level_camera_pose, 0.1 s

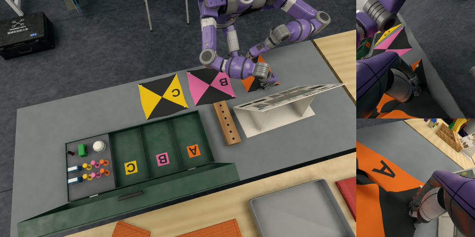R 489 1006 625, 0 100 0, 96 0 27, 0, tips 15 39 124, 21 50 126, 2 47 124, -13 47 122. L 435 1004 807, -1 100 -1, 96 1 27, 0, tips 17 -46 121, 21 -60 125, 5 -58 125, -12 -55 122. Base. Camera 1022, -2 93 38, 100 2 0
R622751406500600500596500527000t500500500i500500500m500500500r500500500 L609751452499600499596501527000t500500500i500500500m500500500r500500500 B500500500

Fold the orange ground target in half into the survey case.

R622749406500600500596500527000t504533483i497477488m503491495 L609748452t502477488i499520492m500509496
